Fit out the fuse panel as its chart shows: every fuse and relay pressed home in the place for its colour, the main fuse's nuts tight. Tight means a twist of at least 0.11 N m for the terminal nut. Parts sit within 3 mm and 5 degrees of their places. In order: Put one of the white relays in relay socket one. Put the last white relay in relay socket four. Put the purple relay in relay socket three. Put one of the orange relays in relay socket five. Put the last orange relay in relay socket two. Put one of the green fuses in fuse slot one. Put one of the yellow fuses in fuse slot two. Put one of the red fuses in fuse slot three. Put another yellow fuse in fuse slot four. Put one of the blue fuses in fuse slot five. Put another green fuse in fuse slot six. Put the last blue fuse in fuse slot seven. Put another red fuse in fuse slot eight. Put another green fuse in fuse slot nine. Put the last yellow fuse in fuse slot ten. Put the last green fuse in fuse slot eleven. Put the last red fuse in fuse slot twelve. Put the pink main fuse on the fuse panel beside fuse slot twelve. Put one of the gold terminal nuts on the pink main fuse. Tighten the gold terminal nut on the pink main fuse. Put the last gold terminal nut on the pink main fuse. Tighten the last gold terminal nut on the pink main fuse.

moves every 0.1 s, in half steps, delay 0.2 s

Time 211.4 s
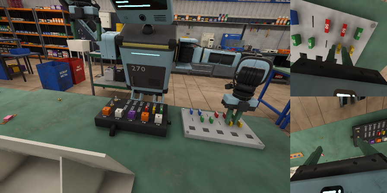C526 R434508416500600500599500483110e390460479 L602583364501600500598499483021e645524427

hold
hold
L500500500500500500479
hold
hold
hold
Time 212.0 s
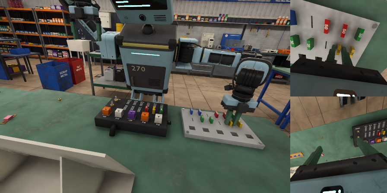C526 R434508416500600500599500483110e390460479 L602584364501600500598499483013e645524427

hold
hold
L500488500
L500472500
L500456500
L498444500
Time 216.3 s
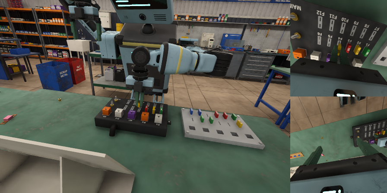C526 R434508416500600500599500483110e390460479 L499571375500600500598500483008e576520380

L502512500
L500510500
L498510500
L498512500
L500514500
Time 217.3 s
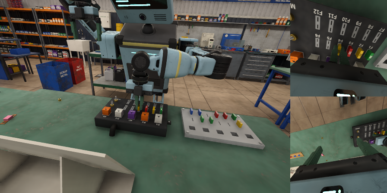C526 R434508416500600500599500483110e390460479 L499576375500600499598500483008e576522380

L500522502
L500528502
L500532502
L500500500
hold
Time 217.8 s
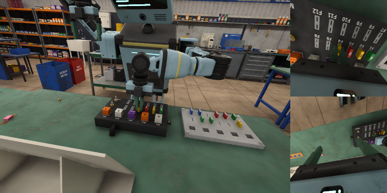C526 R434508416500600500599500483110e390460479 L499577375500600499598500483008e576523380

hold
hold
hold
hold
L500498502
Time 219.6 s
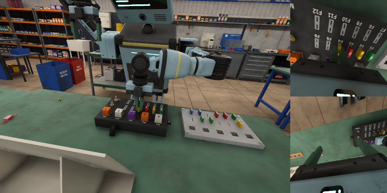C526 R434508416500600500599500483110e390460479 L499577375500600500598500483008e576523380

L500500500
hold
hold
L500484500
L502468502
L515458503
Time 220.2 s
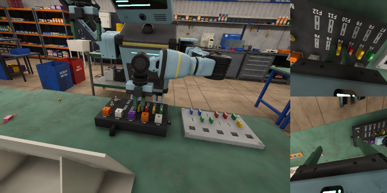C526 R434508416500600500599500483110e390460479 L499577375500600500598500483021e576523380

L534460506500500500503
L559474509
L580490513
L590500513
L594502512
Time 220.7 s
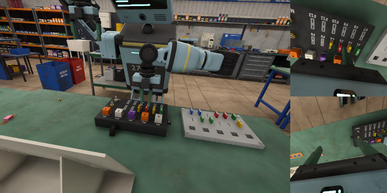C526 R434508416500600500599500483110e390460479 L508568377500600499598500483024e583519381

L592502511
L590500511e586498536
L590498511
L588496513
L588496513
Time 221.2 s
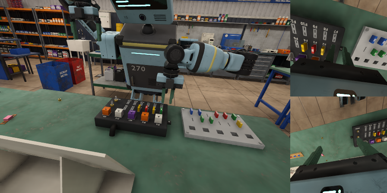C526 R434508416500600500599500483110e390460479 L533568380500600499598500483024e607520389

L590500513
L590500511e576498567
L586506512
L563524508
L536540505
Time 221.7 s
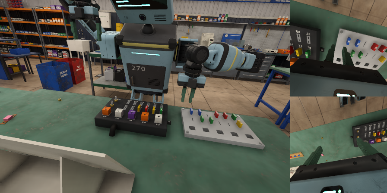C526 R434508416500600500599500483110e390460479 L557567383500600499598500483024e628520404

L514538499
L504530499
L500516500
hold
hold
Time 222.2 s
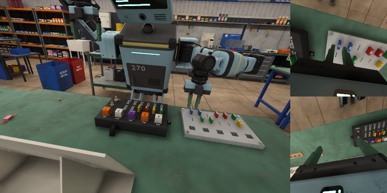C526 R434508416500600500599500483110e390460479 L564576384500600500598500483024e636523412

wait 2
L502508500500500500497
L504516501
L504526501
L504530501
L502526502
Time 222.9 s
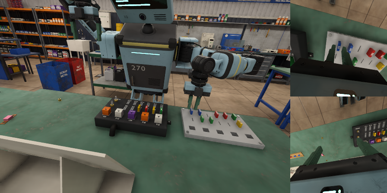C526 R434508416500600500599500483110e390460479 L564578384500600500598500483021e636524412

L502516500
L500508500
hold
hold
hold
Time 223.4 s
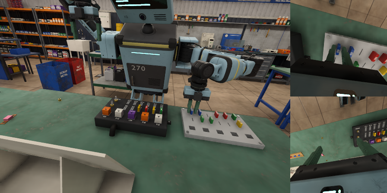C526 R434508416500600500599500483110e390460479 L565583384500600500598500483021e636526413

L500500500500500500479
hold
hold
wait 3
L502488500
L502472500
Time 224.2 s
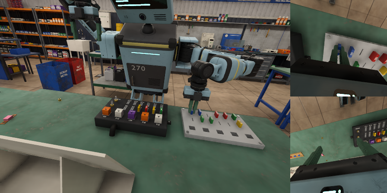C526 R434508416500600500599500483110e390460479 L565583384500600500598500483008e636526413

L502454500
L500444502
L486434501e489468486
L469434498
L444454495
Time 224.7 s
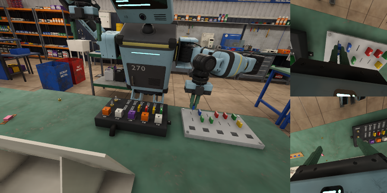C526 R434508416500600500599500483110e390460479 L565575384500600500598500483008e636524413

L423482492
L413496490
L411502491
L413502490e424494445
L415500490
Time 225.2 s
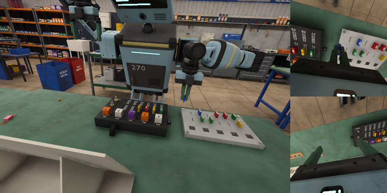C526 R434508416500600500599500483110e390459479 L549565383501600500598499483008e623519399

L415498492
L413500494
L413500492
L413502490e417492471
L413500490
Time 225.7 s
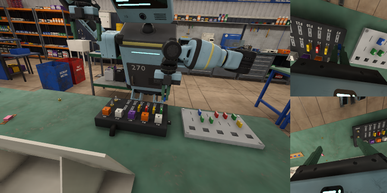C526 R434508416500600500599500483110e390459479 L526565381501600500598499483008e602518386

L415500490
L414498488
L419504491
L431508493
L448514494
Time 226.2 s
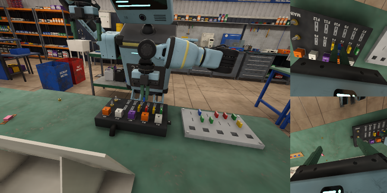C526 R434508416500600500599500483110e390460479 L502565378501600500598499483008e579517381

L471520497
L490522500
L498516500
hold
hold
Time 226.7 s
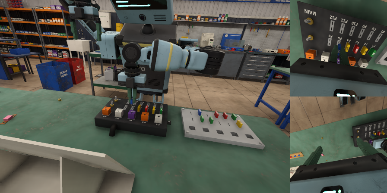C526 R434508416500600500599500483110e390460479 L491569377501600500598499483008e567519380

hold
hold
L502502498
L500506498
L499510496
L500512498
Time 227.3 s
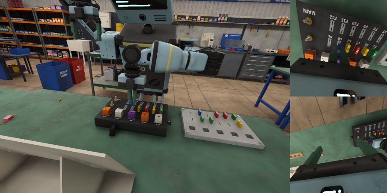C526 R434508416500600500599500483110e390460479 L491570377500600500598500483008e567519380

L500512500
L500510500
L500510500
L500512500
L500512502
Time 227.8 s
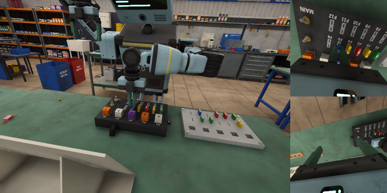C526 R434508416500600500599500483110e390460479 L491573377500600500598499483008e567521380

L502512502
L500514500
L500516500
L500516500
L500520500
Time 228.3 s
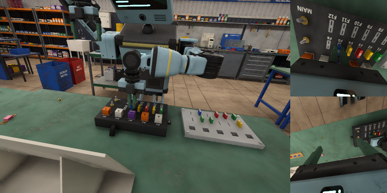C526 R434508416500600500599500483110e390460479 L491575377500600500598500483008e568522380

L500524500
L500522498
L500526498
L500532498
L500502498
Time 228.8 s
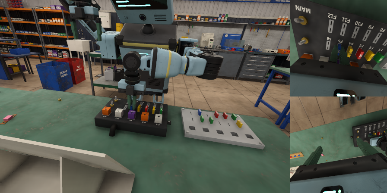C526 R434508416500600500599500483110e390460479 L491577377500600500598500483008e567523380

hold
hold
hold
hold
hold
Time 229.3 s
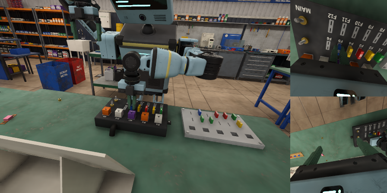C526 R434508416500600500599500483110e390460479 L490577377501600500598499483008e567523380

L500498498
L500494500
L500492500
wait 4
L500500500
hold
hold
hold
L500500500500500500514
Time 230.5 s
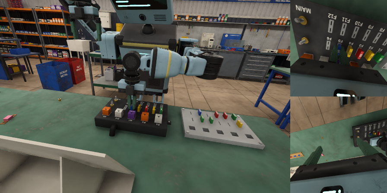C526 R434508416500600500599500483110e390460479 L490576377500600500598500483008e567523380

L500500500500500500513
hold
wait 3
L500486500
L502470498
L513458495
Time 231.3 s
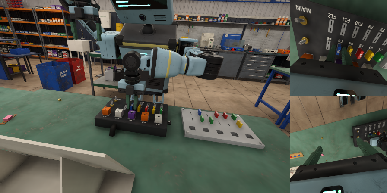C526 R434508416500600500599500483110e390460479 L490576377500600500598500483021e567523380

L532458496500500500503
L558472495
L578486493
L586496492
L588498489
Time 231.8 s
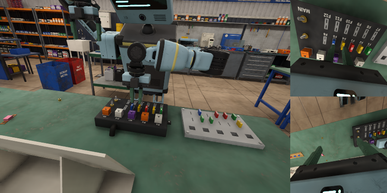C526 R434508416500600500599500483110e390460479 L497567376500600500598500482024e574519380

L586500492
L586500493
L586500493
L587500495e582498533
L587502495
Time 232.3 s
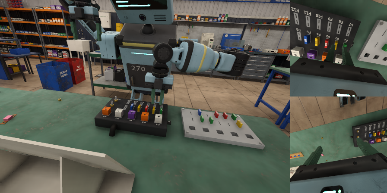C526 R434508416500600500599500483110e390460479 L521567373500600500598500483024e597520384

L586502493
L586500492
L586498490
L584500490
L584502490
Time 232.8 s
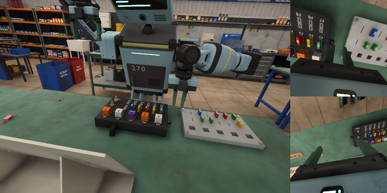C526 R434508416500600500599500483110e390460479 L544567372500600500598500483024e617521395

L586504492e557498554
L584508494
L562524496
L536540497
L516538497
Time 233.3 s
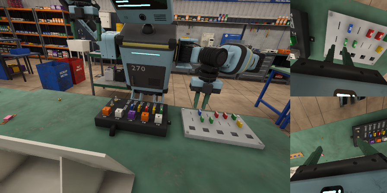C526 R434508416500600500599500483110e390460479 L567568369500600500598500482024e633521408

L504528499
L500516500
hold
hold
hold
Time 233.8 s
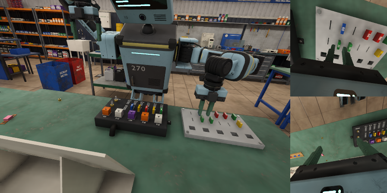C526 R434508416500600500599500483110e390460479 L572576369500600500598500482024e636524412

hold
L500506502500500500497
L500514502
L500524502
L500530500
L502526502
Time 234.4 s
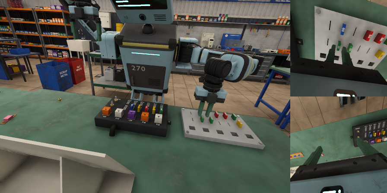C526 R434508416500600500599500483110e390460479 L572578369500600500598500483021e636524412

L502518500
hold
hold
L500500500
hold
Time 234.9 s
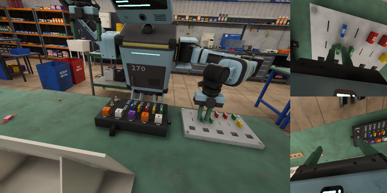C526 R434508416500600500599500483110e390460479 L572583369500600500598500483021e636526412

hold
L500500500500500500479
hold
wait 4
L500488500
L500474500
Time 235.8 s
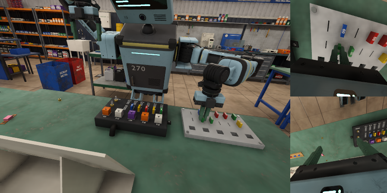C526 R434508416500600500599500483110e390460479 L572583369500600500598500483008e636526412

L500456498
L496446499
L486434503e492474489
L473432505
L451450508
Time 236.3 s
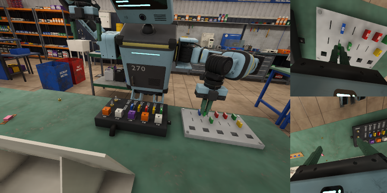C526 R434508416500600500599500483110e390460479 L572573369500600500598500483008e636524412

L429476510
L418492508
L416498508e445492449
L416500508
L416500510
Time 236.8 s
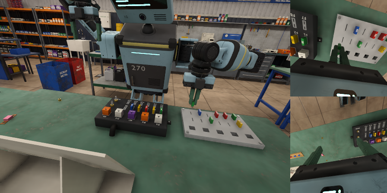C526 R434508416500600500599500483110e390460479 L555564371501600500598499482008e626520402

L416500510
L416502508
L416500506e428492463
L416500506
L416500506
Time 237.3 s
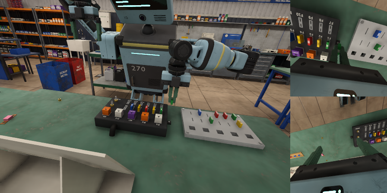C526 R434508416500600500599500483110e390460479 L532564374501600500598499483008e609519390

L414502508
L414500508
L414500508
L414500508e420490489
L416502508
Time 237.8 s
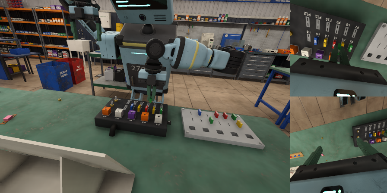C526 R434508416500600500599500483110e390460479 L509564376501600500598499483008e588518382

L416500508
L420504507
L432508507
L450518506
L474524503
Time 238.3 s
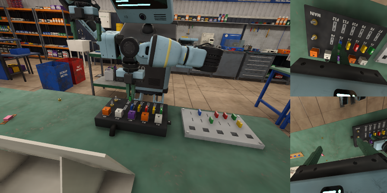C526 R434508416500600500599500483110e390460479 L487564378501600500598499483008e565516380

L492524500
L498516500
hold
hold
hold
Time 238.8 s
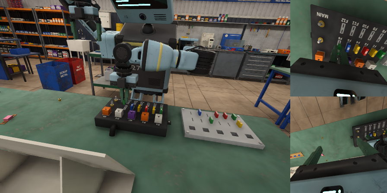C526 R434508416500600500599500483110e390460479 L482569378500600500598500483008e559519381

hold
L502502498
L502506498
L500512500
L500512500
L500510500
L500510500
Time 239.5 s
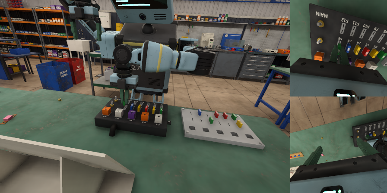C526 R434508416500600500599500483110e390460479 L482571378500600500598499483008e559520381

L500512500
L500512500
L500512500
L500512500
L500514500
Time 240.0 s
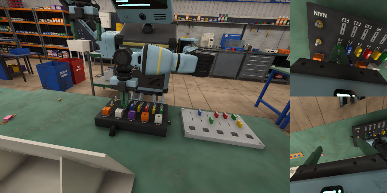C526 R434508416500600500599500483110e390460479 L482574378500600500598500483008e559521381

L502514498
L502518498
L502520498
L500522498
L500522500
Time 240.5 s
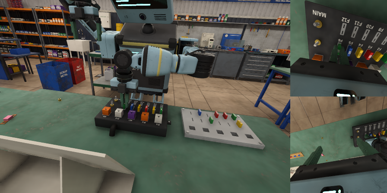C526 R434508416500600500599500483110e390460479 L482576378500600500598500482008e559522381

L500526500
L500530500
L500502498500500500500
hold
hold
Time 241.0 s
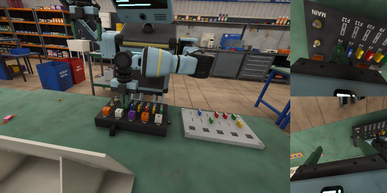C526 R434508416500600500599500483110e390460479 L482576378500600499598500483008e559523381

hold
hold
hold
L500496500
L500494500
L500492502500500500500
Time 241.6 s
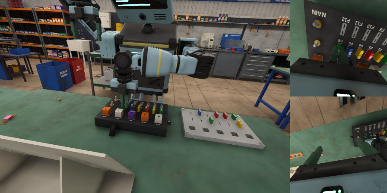C526 R434508416500600500599500483110e390460479 L482576378500600500598500482008e559523381

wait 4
L500500502
hold
hold
hold
L500500500
hold
hold
hold
L500500500500500500514
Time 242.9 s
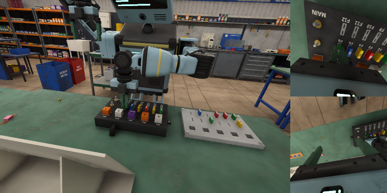C526 R434508416500600500599500483110e390460479 L482576378500600499598500482008e559523381

L500500500500500500513
hold
hold
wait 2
Re502510500 L500484502
L503466504502500500500
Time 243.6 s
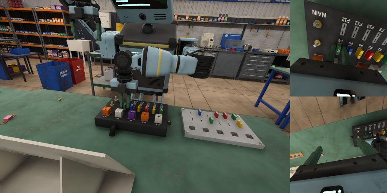C526 R434508416500600500599500483110e390460479 L482576378500600499598500482021e559523381

L519458502
L541460500500500500503
L569480501
L588494503
L597502506
